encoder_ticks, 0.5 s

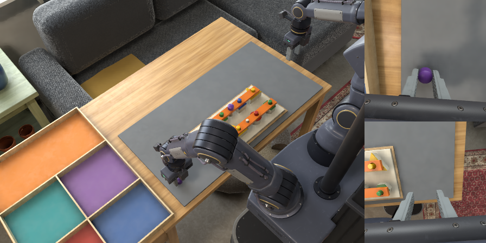R joints -8 7 -13 103 -20 69 1, 396 -304 202, 0 0 -100, 0 -100 0, 42. L joints 19 20 -5 118 -28 37 -2, 360 354 32, 0 -1 -100, 1 -100 1, 25. Torso joints 431. Base. Camera -159 672 1233, 48 -34 -81, -65 -75 -7
1962,2132,1897,3222,1824,2829,2064,42,2268,2281,1986,3387,1735,2466,2021,25,431,0,0,2048

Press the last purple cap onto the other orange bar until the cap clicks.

1962,2133,1897,3221,1825,2829,2063,42,2202,2170,2024,3384,1764,2607,2057,15,431,0,0,2048
